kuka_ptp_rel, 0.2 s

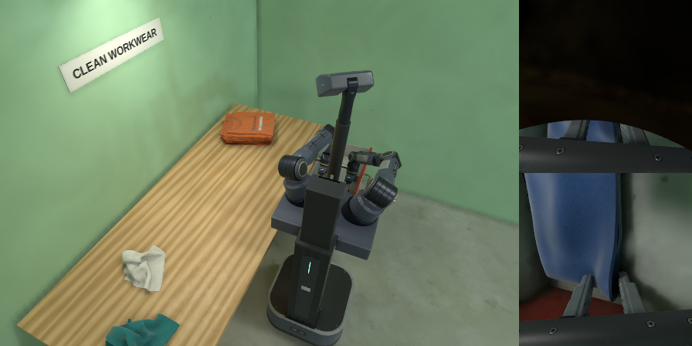R joints 7 102 36 47 -57 77 -52, 469 -32 679, -47 1 -88, 88 -2 -47, 32. L joints -14 96 -35 54 23 65 85, 474 137 680, -47 0 -88, 88 -2 -47, 34. Torso joints 581. Base. Camera -1076 -138 2184, 67 30 -68, 40 -91 -1

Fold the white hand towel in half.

R: PTP_REL {A1 -1.28, A2 1.11, A3 0.38, A4 -4.70, A5 0.65, A6 1.97, A7 -2.41}
L: PTP_REL {A1 1.10, A2 1.00, A3 -0.36, A4 -4.25, A5 -0.41, A6 2.72, A7 0.79}
